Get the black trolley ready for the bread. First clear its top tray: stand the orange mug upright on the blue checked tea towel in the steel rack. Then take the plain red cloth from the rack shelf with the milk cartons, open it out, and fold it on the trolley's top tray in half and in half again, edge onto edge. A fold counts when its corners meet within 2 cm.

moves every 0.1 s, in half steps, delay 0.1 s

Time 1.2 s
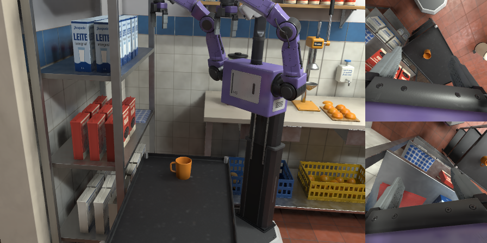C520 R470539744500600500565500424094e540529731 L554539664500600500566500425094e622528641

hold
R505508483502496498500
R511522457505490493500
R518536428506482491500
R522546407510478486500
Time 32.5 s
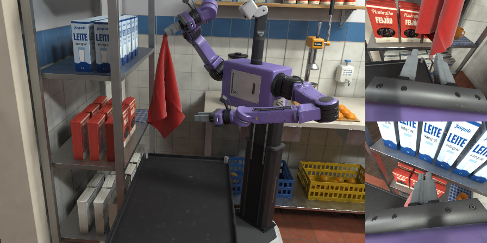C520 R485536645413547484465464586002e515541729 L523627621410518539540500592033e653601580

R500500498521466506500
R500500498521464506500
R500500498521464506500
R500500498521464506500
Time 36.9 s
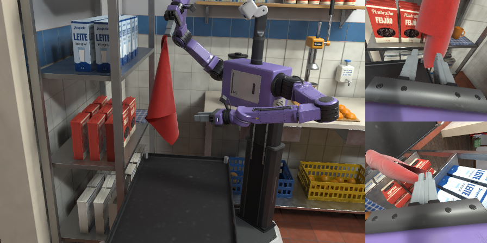C520 R488539645476576440471435429002e503551743 L523627621410518539540500592033e653601580

hold
hold
hold
hold
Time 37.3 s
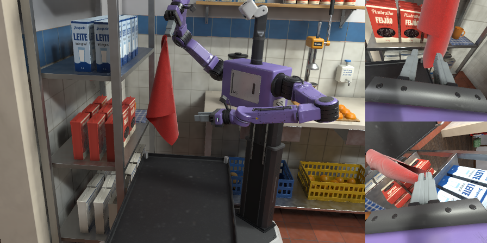C520 R488539645476576440471435429002e503551743 L523627620410518539540500592033e653601580

hold
hold
hold
hold
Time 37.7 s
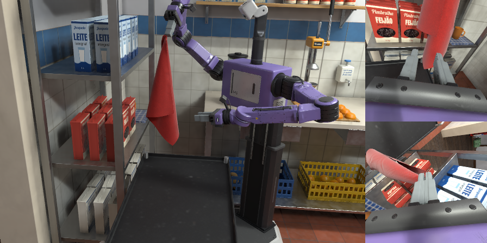C520 R488539645476576440471435429002e503551743 L523627621410518539540500592033e653601580

hold
hold
hold
hold
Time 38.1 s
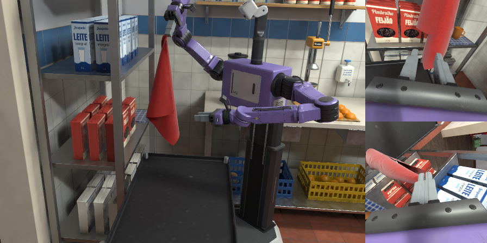C520 R488539645476576440471435429002e503551743 L523627620410518539540500592033e653601580

hold
hold
hold
hold
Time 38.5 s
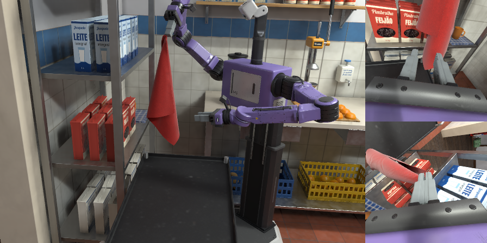C520 R488539645476576440471435429002e503551743 L523627620410518539540500592033e653601580

hold
hold
hold
hold
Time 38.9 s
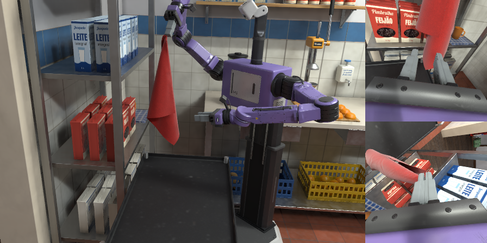C520 R488539645476576440471435429002e503551743 L523627621410518539540500592033e653601580

hold
hold
hold
hold
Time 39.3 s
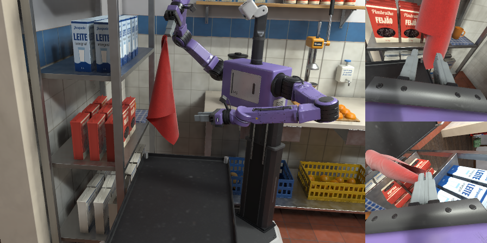C520 R488539645476576440471435429002e503551743 L523627620410518539540500592033e653601580

hold
hold
hold
hold
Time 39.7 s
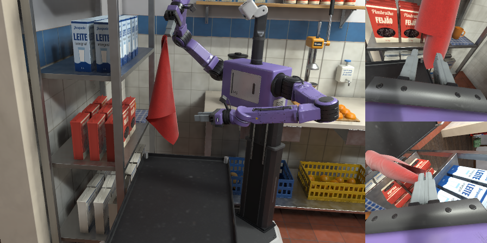C520 R488539645476576440471435429002e503551743 L523627620410518539540500592033e653601580

hold
hold
hold
hold
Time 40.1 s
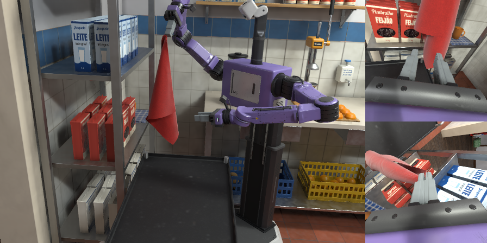C520 R488539645476576440471435429002e503551743 L523627621410518539540500592033e653601580

hold
R508504501504496491500 L507504503500502500500
R518508501509490480500 L515506505500504500500
R527510501513486471500 L521510506500506500500
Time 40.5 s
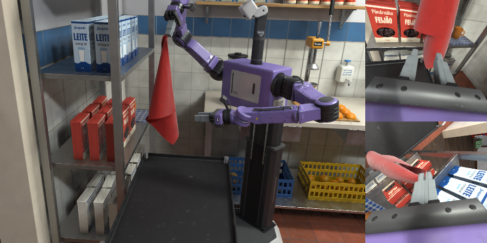C520 R488540646479578441470437428002e503551743 L524628621410518540540500592033e653601580

R531510501513484469500 L525512506500508500500
R531510503514484467500 L525514506500508500500
R531512503514484465500 L525512506500510500500
R529510503514484465500 L523512506500510500500
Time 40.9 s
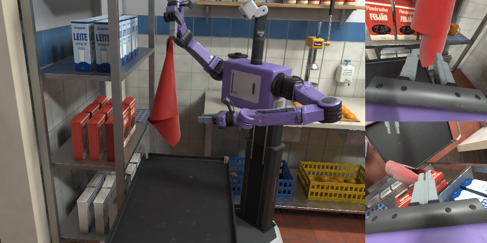C520 R494542646501585447466450420002e504551738 L528630622412518544544500590033e656601581

R531510503512484465500 L523512506500508500500
R531510503512484465500 L525514506500508500500
R531508503514484465500 L525512506500508500500
R531508503514484465500 L526512508500510500500
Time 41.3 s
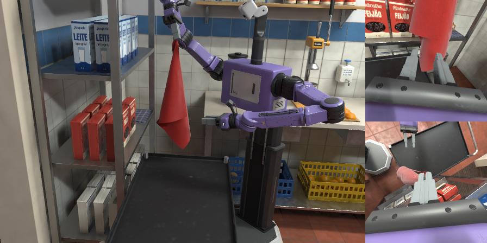C520 R500544646526586455465465413002e504551733 L533632623414517549549500587033e660602582

R531506503514484465500 L526514508500508500500
R529508505514486467500 L525514506500508500500
R529506505512486467500 L523512506500508500500
R527506505513486469500 L521510506500508500500
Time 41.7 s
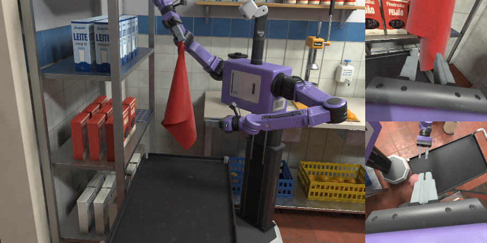C520 R505545647548581467468481407002e505552727 L538634624417517553554500584033e663602583

R523504504511486472500 L519510507500508500500
R514502501 L513506504
R506502501503496491500
R502500502
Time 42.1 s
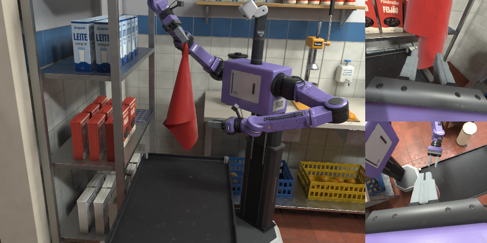C520 R509546647562574475473491404002e505553722 L541636625419517556557500582033e665602583

L500500502
hold
hold
hold
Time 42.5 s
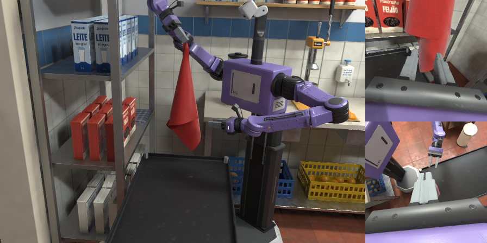C520 R509546648563574475473491404002e505554722 L541636625419517556557500582033e665602583

hold
hold
hold
hold
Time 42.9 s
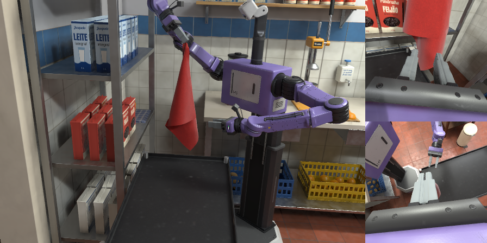C520 R509546647563574475473491404002e505554722 L541636625419517556557500582033e665602583

hold
hold
hold
hold
